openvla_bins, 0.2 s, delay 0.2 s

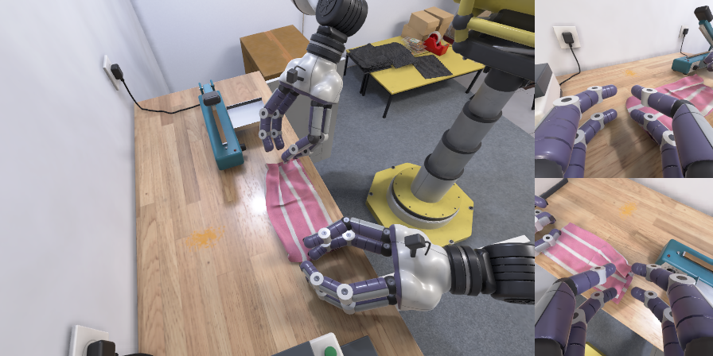R 46 -82 721, -35 85 40, -77 -50 39, 31, tips 29 -28 235, 29 28 235, -29 28 234, -29 -28 234. L 102 176 564, -93 5 36, 20 -76 61, 28, tips 29 27 234, 29 -27 235, -29 -27 235, -29 27 235. Camera 1469, -8 -60 -79

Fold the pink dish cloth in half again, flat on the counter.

127 132 128 125 110 97 39 128 128 128 128 128 128 128 128 128 128 128 128 128 128 128 128 128 128 36 128 128 128 128 128 128 128 128 128 128 128 128
